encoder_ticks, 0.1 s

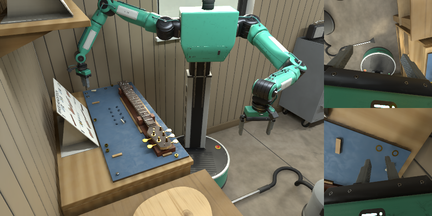R joints 49 119 -117 84 135 -35 -29, 17 -818 105, 0 1 -100, -59 -81 -1, 32. L joints 68 21 -66 72 66 -97 45, 701 131 198, 0 0 -100, 0 -100 0, 110. Torso joints 791. Base. Camera 1524 -258 833, -85 -1 -52, 0 100 -2
2610,3399,713,3001,3587,1645,1720,32,2823,2290,1295,2865,2796,939,2557,110,791,0,0,2048

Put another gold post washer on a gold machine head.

2656,3366,646,2973,3601,1676,1698,32,2823,2290,1295,2865,2796,939,2557,110,791,0,0,2048
